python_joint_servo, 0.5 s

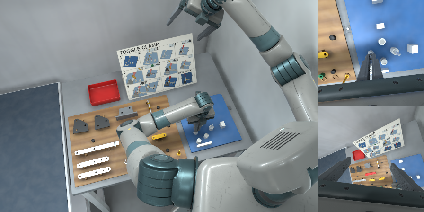R joints 84 -10 -49 69 62 -97 72, 683 221 557, 23 43 -87, -2 -89 -45, 128. L joints 37 25 -63 101 44 -97 84, 507 108 63, 0 0 -100, 38 -93 0, 6. Torso joints 929. Camera -100 211 1292, 50 8 -86, 13 -99 -1
right.servo_j([1.472, -0.170, -0.855, 1.211, 1.086, -1.691, 1.260])
right.gripper.move(0.128)
left.servo_j([0.645, 0.434, -1.096, 1.771, 0.764, -1.689, 1.462])
left.gripper.move(0.006)
torso.move(0.929)

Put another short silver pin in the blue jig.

right.servo_j([1.472, -0.170, -0.855, 1.210, 1.087, -1.690, 1.258])
left.servo_j([0.641, 0.432, -1.098, 1.760, 0.760, -1.679, 1.457])
left.gripper.move(0.020)
